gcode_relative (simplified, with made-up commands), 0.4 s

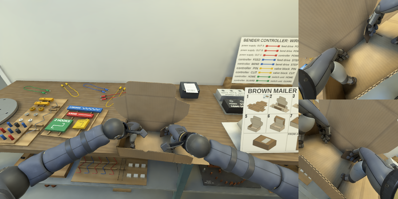R 526 -98 914, 21 16 -96, 96 15 24, 55, tips 15 12 124, 21 82 126, 4 82 126, -12 82 122, -27 84 109. L 540 55 898, -2 -11 -99, -96 27 -1, 76, tips 15 -1 124, 21 -92 125, 4 -92 125, -12 -93 122, -27 -94 107. Base. Camera 133 0 1456, 80 -1 -61, -1 -100 0

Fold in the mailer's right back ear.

T1 G91 G1 X-19.3 Y-52.6 Z4.8 A-2.7 B1.0 C10.7 S56.0
T1 M100 (middle) 0.0 -1.4 -1.0
T2 G91 G1 X0.0 Y0.0 Z0.0 A0.0 B0.0 C0.0 S82.3
T2 M100 (middle) 0.3 -1.0 0.0
